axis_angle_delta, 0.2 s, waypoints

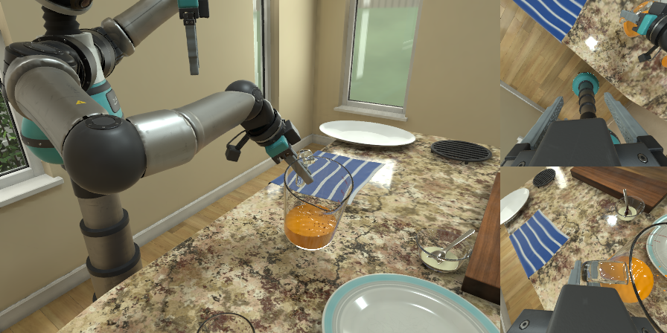R 484 -166 157, 58 23 -79, -1 -96 -28, 10. L 269 4 365, 0 0 -100, 0 -100 0, 80. Camera 299 -811 488, 9 90 -42, 99 -12 -3

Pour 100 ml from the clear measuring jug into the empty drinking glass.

right position: 0.6 5.0 -3.0; rotation: -0.67 -0.06 0.74 16.2; gripper: 0.0
left position: 0.0 -0.1 0.0
